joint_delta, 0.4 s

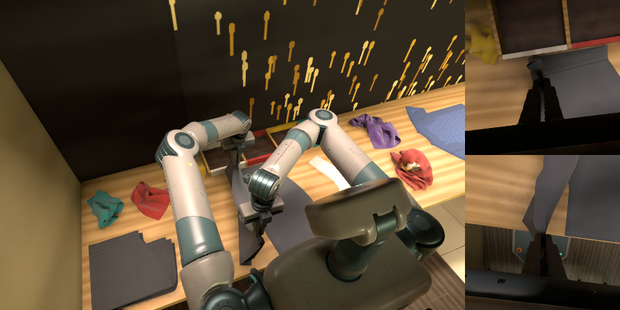R joints 88 9 -86 133 91 -94 127, 340 23 202, 0 0 -100, -4 -100 0, 8. L joints 101 1 -119 70 104 -64 62, 712 -47 140, 14 0 -99, -4 -100 -1, 7. Torso joints 736. Base. Camera -73 278 1097, 63 -25 -73, -38 -93 -1

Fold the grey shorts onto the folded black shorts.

R500500500500500500500501 L509543490539493511494501 B498470500
